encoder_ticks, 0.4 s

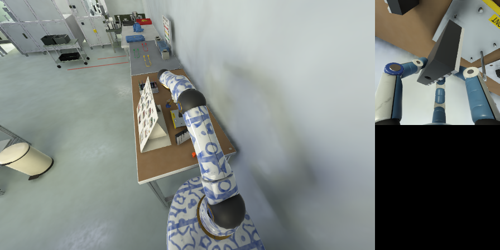R joints -7 51 5 56 -31 83 16, 646 -19 1001, -5 -46 -89, 100 -1 -5, 19, tips 0 -28 147, 7 11 142, -5 11 141. Torso joints 538. Base. Camera 16 132 1560, 64 -16 -75, -24 -97 0
1973,2630,2110,2680,1697,2992,2235,19,0,-28,147,7,11,142,-5,11,141,538,0,0,2048

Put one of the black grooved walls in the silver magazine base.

1969,2675,2101,2722,1692,2913,2275,4,0,-1,135,-7,-3,130,6,-4,130,538,0,0,2048
